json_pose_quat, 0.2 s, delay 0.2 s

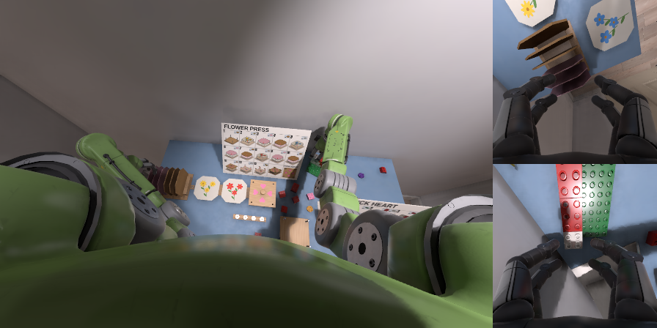R 559 -329 867, 0 1 -100, -89 46 1, 47, tips 18 -31 146, 18 32 146, -18 30 146, -18 -30 146. L 291 473 991, -1 0 -100, -89 45 0, 58, tips 19 37 146, 18 -37 147, -18 -37 147, -18 37 146. Base. Camera 94 7 1666, 41 4 -91, 11 -99 0
{"right": {"position": [0.559, -0.329, 0.867], "rotation": [0.001, -0.520, 0.854, 0.005], "gripper": 0.047, "thumb": [0.018, -0.031, 0.146], "index": [0.018, 0.032, 0.146], "middle": [-0.018, 0.030, 0.146], "ring": [-0.018, -0.030, 0.146]}, "left": {"position": [0.291, 0.473, 0.991], "rotation": [0.003, 0.525, -0.851, -0.001], "gripper": 0.058, "thumb": [0.019, 0.037, 0.146], "index": [0.018, -0.037, 0.147], "middle": [-0.018, -0.037, 0.147], "ring": [-0.018, 0.037, 0.146]}, "base": [0.000, 0.000, 0.000]}

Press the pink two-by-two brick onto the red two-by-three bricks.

{"right": {"position": [0.532, -0.327, 0.872], "rotation": [0.000, -0.476, 0.879, 0.004], "gripper": 0.046, "index": [0.018, 0.031, 0.146], "middle": [-0.018, 0.031, 0.146]}, "left": {"gripper": 0.057}}
